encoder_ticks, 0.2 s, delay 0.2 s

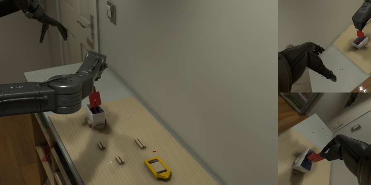R joints 87 6 -94 72 105 -43 -36, 529 163 1049, 13 13 -98, -4 99 12, 0, tips 12 35 104, 14 45 105, 5 38 54, -9 36 48, -18 35 43. L joints -36 85 60 125 81 -80 31, 420 384 1184, 0 0 -100, -100 0 0, 81, tips 13 10 103, 18 -89 104, 3 -90 105, -11 -90 102, -24 -88 86. Torso joints 801. Base. Camera 274 -1188 1767, 28 83 -48, 95 -31 1
3033,2113,981,2868,3244,1562,1641,0,12,35,104,14,45,105,5,38,54,-9,36,48,-18,35,43,1642,3011,2727,3474,2969,1135,2402,81,13,10,103,18,-89,104,3,-90,105,-11,-90,102,-24,-88,86,801,0,0,2048

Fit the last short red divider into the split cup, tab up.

3029,2106,970,2864,3230,1563,1635,0,13,43,102,15,38,103,5,38,54,-9,35,49,-18,34,44,1642,3010,2726,3473,2970,1135,2401,81,13,10,103,18,-89,104,3,-90,105,-11,-90,102,-24,-88,86,801,0,0,2048
